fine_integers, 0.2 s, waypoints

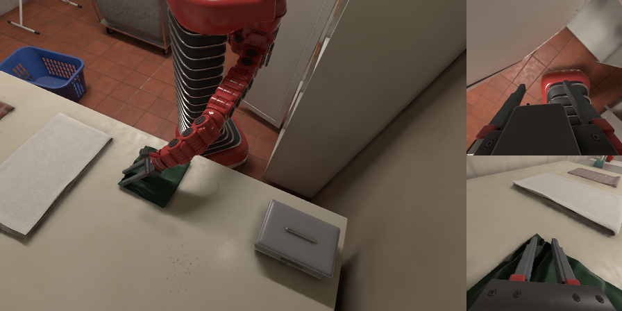R -563 -556 925, -84 14 -53, 16 99 0, 30. L 406 169 697, 0 0 -100, 0 -100 0, 80. Camera -451 -1032 1750, 29 45 -84, 92 -38 12
-56257,-55603,92509,-1719,-21233,-972,2981,40620,16884,69727,-31396,-1,16,8000

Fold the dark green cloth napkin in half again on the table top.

-55064,-55527,95016,-1258,-21452,-718,6981,40615,16892,69731,-31404,2,32,8000
